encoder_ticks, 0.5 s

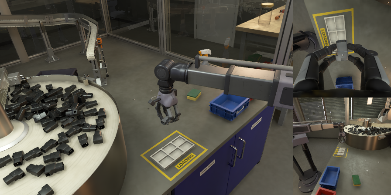R joints -65 118 118 0 -90 26, 353 648 195, 0 0 -100, 77 63 0, 23, tips 18 -20 145, 18 19 145, -18 22 146, -18 -24 146. Torso joints 811. Camera -461 624 830, 84 11 -53, 8 -99 -9
1308,118,118,2046,1022,2340,23,18,-20,145,18,19,145,-18,22,146,-18,-24,146,811

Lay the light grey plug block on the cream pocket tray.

1308,118,118,2046,1022,2340,8,18,-14,143,18,8,141,-18,8,141,-18,-8,141,753
